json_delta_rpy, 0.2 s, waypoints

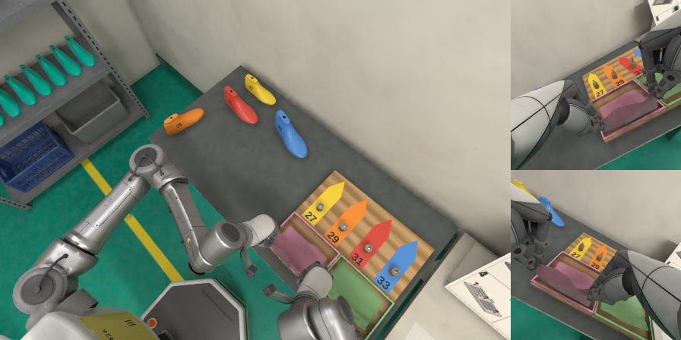R 523 -222 150, -4 18 -98, 99 -9 -6, 0, tips 17 43 136, 19 56 136, 7 49 68, -11 47 60. L 534 -88 149, -7 -16 -98, -99 9 6, 0, tips 17 -43 135, 18 -56 136, 7 -48 68, -11 -47 60. Base. Camera 446 -186 978, 26 31 -91, 64 -76 -7

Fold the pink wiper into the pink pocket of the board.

{"right": {"position": {"x": 15.6, "y": -1.8, "z": 11.2}, "rotation": {"roll": 0.1, "pitch": -0.4, "yaw": 0.0}, "thumb": {"thumb_x": 3.1, "thumb_y": 25.5, "thumb_z": -9.8}, "index": {"index_x": 2.6, "index_y": -22.9, "index_z": -9.5}, "middle": {"middle_x": 0.0, "middle_y": 0.0, "middle_z": -0.1}, "ring": {"ring_x": 0.0, "ring_y": 0.1, "ring_z": 0.0}}, "left": {"position": {"x": 15.3, "y": -1.8, "z": 11.5}, "rotation": {"roll": 0.0, "pitch": -0.3, "yaw": 0.0}, "thumb": {"thumb_x": 2.9, "thumb_y": -24.7, "thumb_z": -9.8}, "index": {"index_x": 3.7, "index_y": 22.4, "index_z": -9.5}, "middle": {"middle_x": 0.0, "middle_y": 0.2, "middle_z": -0.1}, "ring": {"ring_x": 0.0, "ring_y": -0.1, "ring_z": 0.0}}, "base": {"forward": 0.1, "left": -0.3, "turn_left": 0.0}}
